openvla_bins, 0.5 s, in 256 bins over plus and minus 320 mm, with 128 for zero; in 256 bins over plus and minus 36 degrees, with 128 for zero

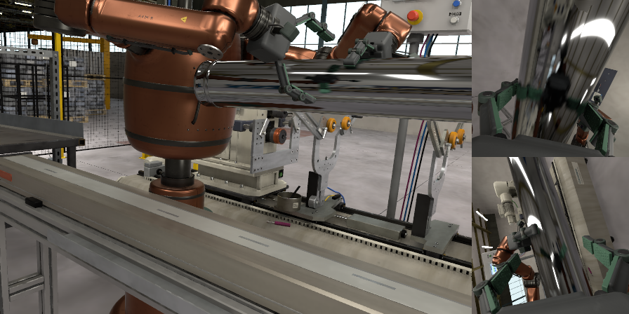R 186 -190 864, 77 34 54, -31 94 -15, 138. L 263 -149 887, -54 66 -53, -30 -74 -61, 126. Camera 1115, 6 -98 -19

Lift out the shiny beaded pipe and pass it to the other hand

149 137 143 128 128 128 255 128 128 128 128 128 128 192
